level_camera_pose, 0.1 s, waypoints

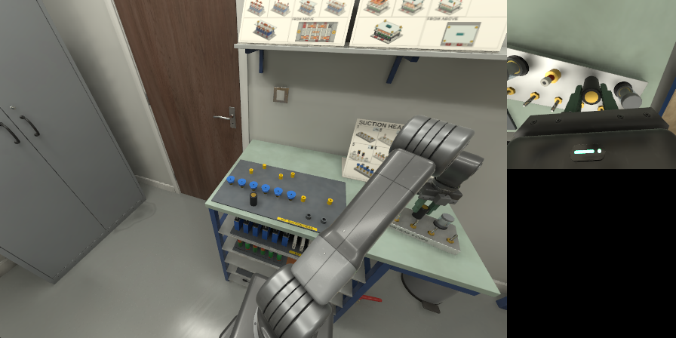R 656 582 468, 0 100 0, 97 0 -25, 33. Base. Camera 1533, 0 63 78, 100 0 0
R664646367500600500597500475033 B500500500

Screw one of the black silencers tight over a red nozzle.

R664645367500600500574500433023 B500501500
